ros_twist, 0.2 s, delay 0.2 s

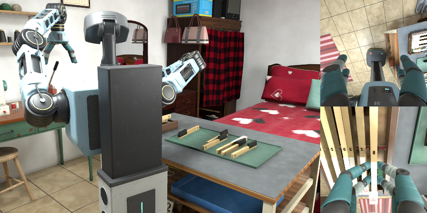R 423 -396 86, 0 0 -100, -98 -21 0, 7, tips 19 -11 130, 19 12 130, -19 12 131, -19 -11 131. L 475 60 429, 0 0 -100, 0 -100 0, 112, tips 19 66 131, 19 -66 131, -19 -66 131, -19 66 131. Base. Camera -874 406 520, 81 -54 -23, -56 -83 0

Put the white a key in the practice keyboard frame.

right_twist: {linear: {x: 0.000, y: 0.001, z: -0.013}, angular: {x: -0.03, y: -0.02, z: -0.02}}
right_gripper: {position: 0.000}
right_thumb: {thumb_x: 0.000, thumb_y: 0.000, thumb_z: 0.000}
right_index: {index_x: 0.000, index_y: 0.000, index_z: 0.000}
right_middle: {middle_x: 0.000, middle_y: 0.000, middle_z: 0.000}
right_ring: {ring_x: 0.000, ring_y: 0.000, ring_z: 0.000}
left_twist: {linear: {x: -0.002, y: 0.001, z: 0.000}, angular: {x: 0.00, y: 0.00, z: 0.00}}
left_gripper: {position: 0.112}
left_thumb: {thumb_x: 0.000, thumb_y: 0.000, thumb_z: 0.000}
left_index: {index_x: 0.000, index_y: 0.000, index_z: 0.000}
left_middle: {middle_x: 0.000, middle_y: 0.000, middle_z: 0.000}
left_ring: {ring_x: 0.000, ring_y: 0.000, ring_z: 0.000}
cmd_vel: {linear: {x: 0.000, y: 0.000}, angular: {z: 0.00}}
